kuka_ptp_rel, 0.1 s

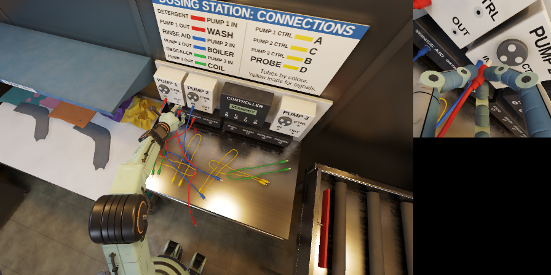R joints -24 20 101 57 -25 19, 664 211 1154, 91 5 -40, 20 -91 36, 11, tips 0 -15 146, 9 5 144, -14 8 146. Torso joints 280. Base. Camera 199 -141 1909, 44 20 -88, 38 -93 -2

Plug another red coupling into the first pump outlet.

PTP_REL {A1 -0.32, A2 2.09, A3 -3.38, A4 9.08, A5 1.71, A6 -8.96}
GRIP(0.0)
